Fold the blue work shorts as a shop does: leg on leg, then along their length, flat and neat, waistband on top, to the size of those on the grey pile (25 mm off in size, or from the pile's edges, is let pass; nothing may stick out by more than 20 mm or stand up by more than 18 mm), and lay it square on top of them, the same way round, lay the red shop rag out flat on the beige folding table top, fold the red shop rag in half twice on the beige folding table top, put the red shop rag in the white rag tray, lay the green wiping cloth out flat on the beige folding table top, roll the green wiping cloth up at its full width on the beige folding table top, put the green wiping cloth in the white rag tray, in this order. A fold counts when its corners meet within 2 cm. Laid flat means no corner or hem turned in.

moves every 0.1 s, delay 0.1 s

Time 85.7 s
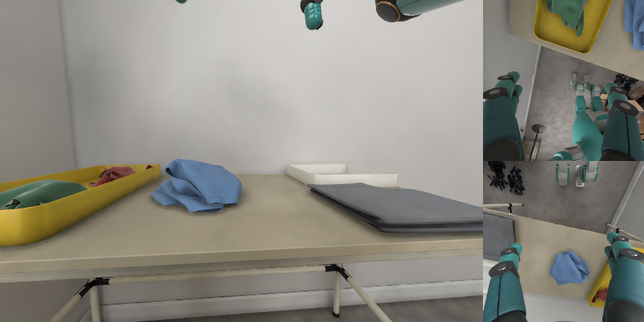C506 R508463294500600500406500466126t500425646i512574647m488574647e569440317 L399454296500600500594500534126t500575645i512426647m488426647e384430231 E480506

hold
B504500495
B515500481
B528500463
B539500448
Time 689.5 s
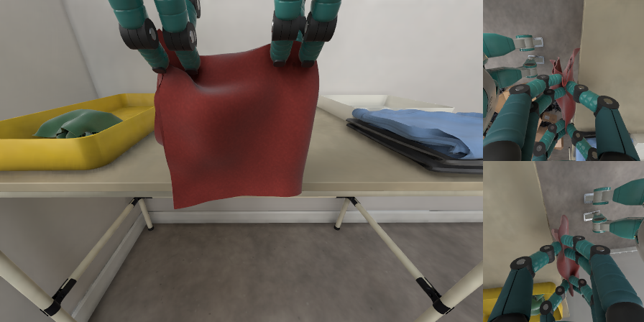C529 R513498292499600500490500400000t500489646i512504646m488507646e587447300 L489500291500600500505500600001t500512644i512490645m488497646e416455301 E500529

R500515498 L500514498
R500517498 L500517498
R499517499 L500517498
R499518499 L500517499
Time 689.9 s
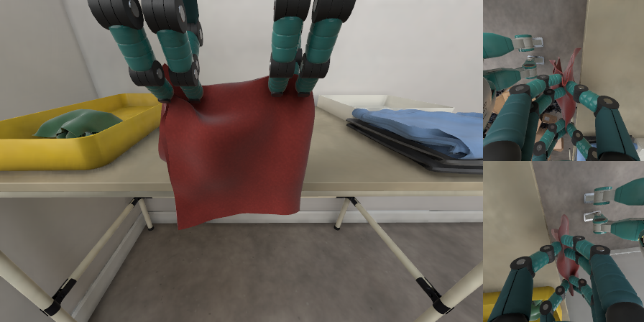C529 R513505291499600500490500400000t500489646i512504646m488507646e587451300 L489506290500600500505500600001t500512644i512490645m488497646e416459301 E500529

R500518499500499500500 L500517499
R500517500 L500517499
R500517500 L500517500
R500516500 L500516500499500500500
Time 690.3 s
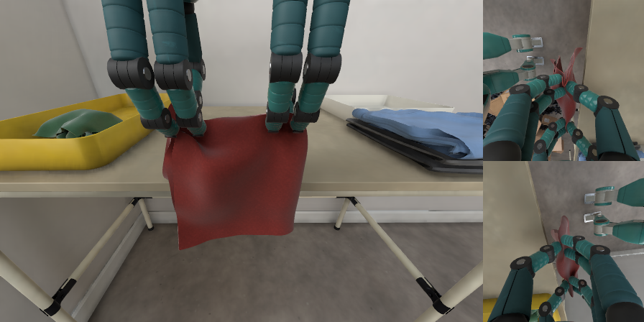C529 R513512291499600500491500400000t500489646i512504646m488507646e587456301 L489513290500600500505500600001t500512644i512490645m488497646e416464302 E500529

R500515500499500500500 L500515500498500500500
R500516503496500500500 L500516504496500500500
R500517507493500500500 L500517507493500500500
R500516511491500500500 L500516510492500500500
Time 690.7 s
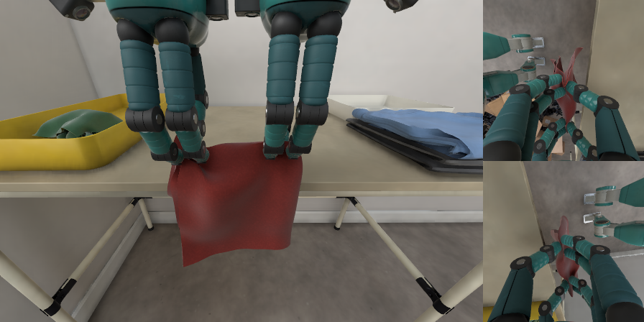C529 R513520291499600497491497400000t500489646i512504646m488507646e587461301 L489521290500600497505503600001t500512644i512490645m488497646e415468301 E500529

R500513513491500500500 L500513512492500500500
R500508513493500500500 L500509513492500500500
R500504514494500500500e499502500 L500505514493500500500
R500502515494500500500 L501502516494500500500
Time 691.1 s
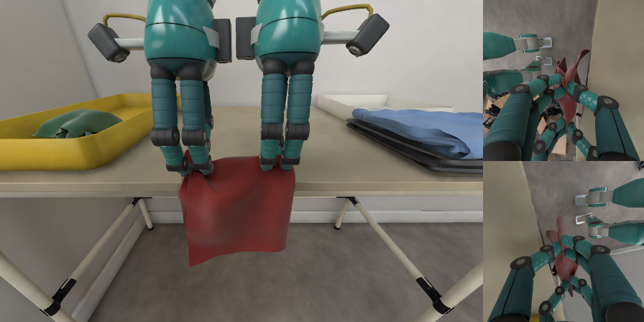C529 R513525296500599484491484402000t500489646i512504646m488507646e587466301 L489526295500599484505516599001t500512644i512490645m488497646e415473301 E500529

R500502516494500500500 L501502517494500500500
R500502518493500500500 L501502518494500500500
R500501519494500500500 L500501520494500500500m500518491
R500501520494500500500 L500501520494500500500
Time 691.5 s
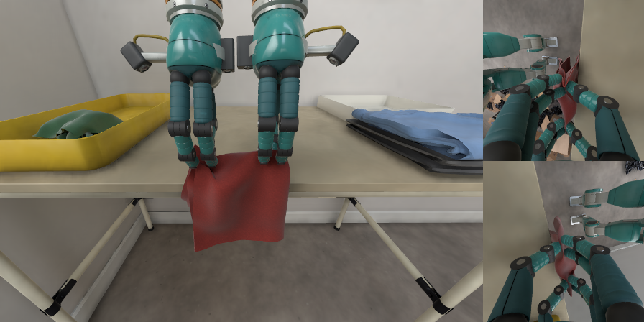C529 R513527303500597474491474404000t500489646i512504646m488507646e585468302 L490528302500597474505526597001t500512644i512490645m488497646e417475301 E500529

R500502519494500500500 L500501519493500500500t500480490
R500502519494500500500 L499501518494500500500
R500501519495500500500 L500501518495500500500
R500501518 L500501518
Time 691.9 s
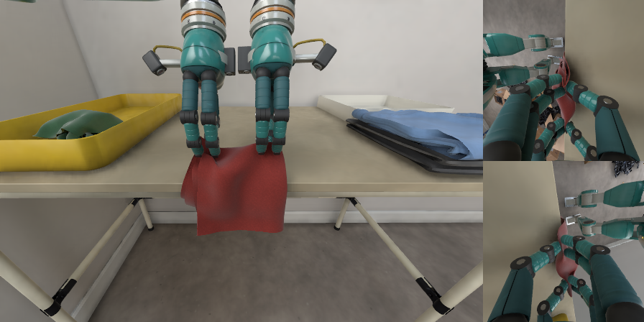C529 R513527311500594465492465407000t500489646i512504646m488507646e581470303 L490528310500594465505535593001t500511644i512490645m488497646e420476302 E500529

R501501518 L500500518e508495503
R500501517 L500500517
R500501517 L499501517
R500502517e490497502 L499501518
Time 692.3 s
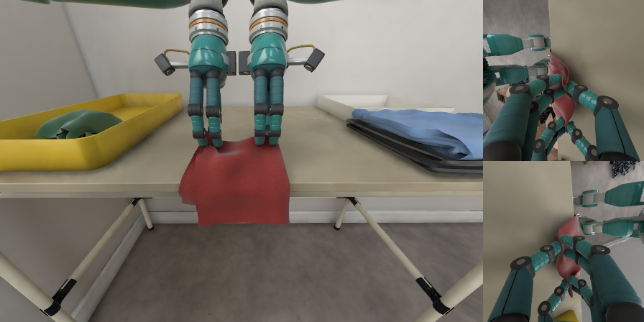C529 R513528319499593463492463408000t500489646i512504646m488507646e578471304 L490528318500593462505538592001t500511644i512490645m488496646e424475303 E500529

R501502517 L500501518
R501501518 L500501518
R500502517 L499502517
R500501517 L499501517
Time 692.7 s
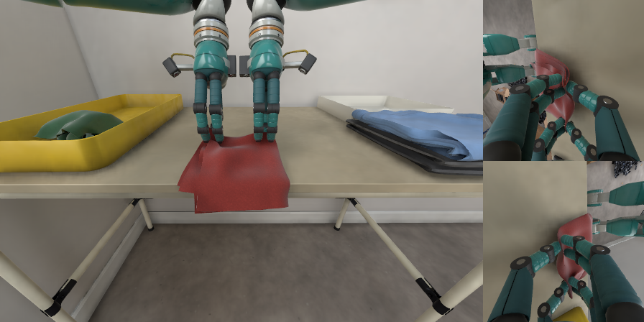C529 R513529327499593463492463408000t500489646i512504646m488507646e573471304 L490529326500593462505538592001t500511644i512490645m488496646e429475304 E500529

R500502517 L499502518
R500502517 L500503517
R500503517 L500503517
R500504517 L500504517
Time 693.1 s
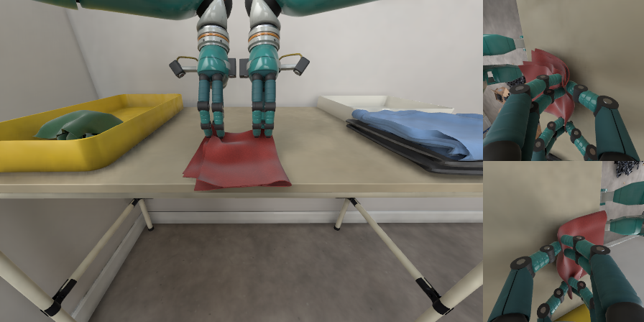C529 R513530334499593463492463408000t500489646i512504646m488507646e567471305 L489530334500593462505538592001t500511644i512490645m488496646e434474305 E500529

R499505517 L500505516
R499505516 L500505514
R500505514 L500505513
R500504511 L500504511
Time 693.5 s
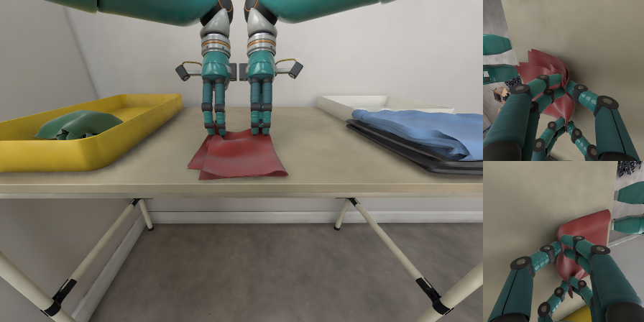C529 R513532342499593463491463408000t500489646i512504646m488507646e559472305 L489532341500593462505538592001t500511644i512490645m488496646e441474305 E500529

R500502508 L500502509
R500501504
hold
hold
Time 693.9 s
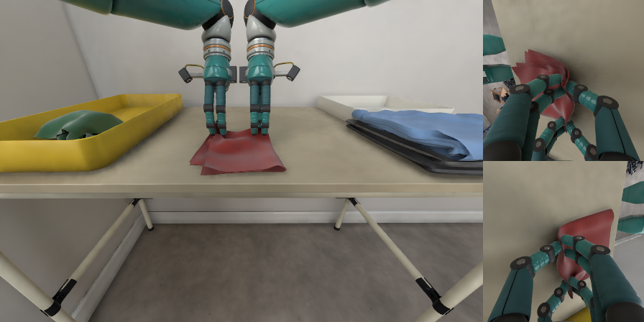C529 R513533345499593463491463407000t500489646i512504646m488507646e554472305 L489533345500593462505538593001t500511644i512490645m488496646e446474305 E500529

hold
hold
R500500501499500500500
R500501500 L500501500
R499503499 L499503500
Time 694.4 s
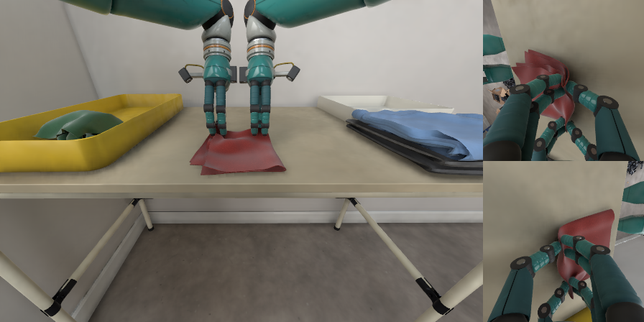C529 R513533345499593463491463408000t500489646i512504646m488507646e554472305 L489533345500593463505537593001t500511644i512490645m488496646e446474306 E500529

R500505498500501499500 L499505498
R500505497 L499505497
R500504496 L498504495499500500500
R499503495 L499502494
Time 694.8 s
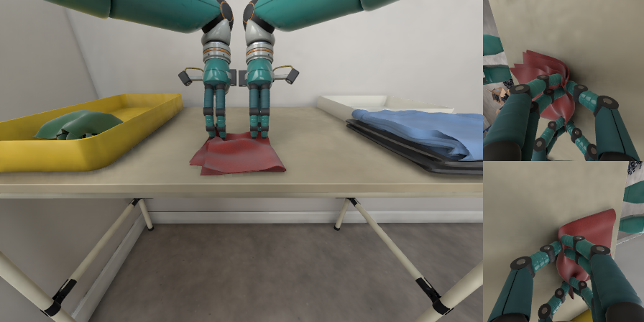C529 R513535345500593462491462408000t500489646i512504646m488507646e554473305 L489535344500593463505537593001t500511644i512490645m488496646e445475305 E500529

R500502494 L500501493
R500501493 L500500493
R500501493 L500500492
R500500492e510498501 L500500491
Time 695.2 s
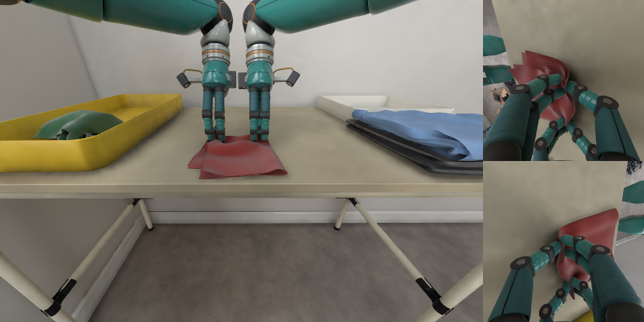C529 R512535342500593462490463408000t500489645i512504646m488507646e558474305 L489535341500593462505538592001t500511644i512490645m488496646e442476305 E500529

R500500492 L500500491e490498501
R500500492 L500500492
R500500492 L500500493
R500500493 L500500494
